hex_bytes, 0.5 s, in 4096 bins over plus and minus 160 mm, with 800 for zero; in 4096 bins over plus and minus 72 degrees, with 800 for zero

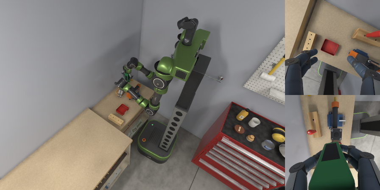R -68 1106 1168, 2 100 -1, 87 -2 -50, 36, tips 0 -26 144, 12 25 146, -12 27 146. L -120 1194 1039, -17 98 4, 26 0 97, 76, tips 0 47 146, 12 -46 147, -12 -46 147. Base. Camera 2218, 6 76 65, 100 -8 0

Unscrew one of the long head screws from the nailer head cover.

8037FE7F3800800800D56800800800800800800800800800800800800800800800657800800800800800800800800800800800800
